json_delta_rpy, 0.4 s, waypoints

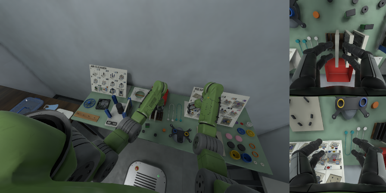R 578 -247 210, 0 0 -100, 0 100 0, 78, tips 18 -47 146, 18 47 147, -18 47 147, -18 -47 147. L 549 47 173, 0 0 -100, -1 100 0, 24, tips 18 20 146, 18 -20 146, -18 -20 146, -18 20 146. Base. Head 16 52. Camera 107 20 883, 59 17 -79, 27 -96 0

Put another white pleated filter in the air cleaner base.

{"right": {"position": {"x": -0.1, "y": 0.1, "z": 0.0}, "index": {"index_x": 0.0, "index_y": 0.4, "index_z": -0.4}, "middle": {"middle_x": 0.0, "middle_y": 0.4, "middle_z": -0.4}, "ring": {"ring_x": 0.0, "ring_y": -0.4, "ring_z": -0.4}}, "left": {"position": {"x": -0.8, "y": -1.2, "z": -38.2}, "rotation": {"roll": 0.2, "pitch": 0.2, "yaw": 0.5}, "thumb": {"thumb_x": 0.0, "thumb_y": 0.5, "thumb_z": 0.3}, "index": {"index_x": 0.0, "index_y": 0.1, "index_z": 0.0}, "middle": {"middle_x": 0.0, "middle_y": 0.1, "middle_z": 0.0}, "ring": {"ring_x": 0.0, "ring_y": 0.3, "ring_z": 0.1}}, "base": {"forward": 0.0, "left": -0.2, "turn_left": 0.0}, "head": {"pan": -0.2, "tilt": 0.0}}
